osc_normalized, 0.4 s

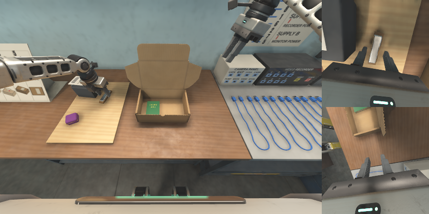R 533 -261 279, -7 26 -96, 100 -2 -7, 30. L 561 324 47, 17 -3 -99, -21 -98 0, 48. Base. Head 0 52. Camera 115 0 494, 62 0 -79, 0 -100 0

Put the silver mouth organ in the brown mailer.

[0.000, 0.000, 0.000, 0.000, 0.000, 0.000, 0.45, -0.002, 0.000, -0.110, 0.000, 0.000, 0.000, 0.16, 0.000, 0.000, 0.000, 0.000, 0.000]
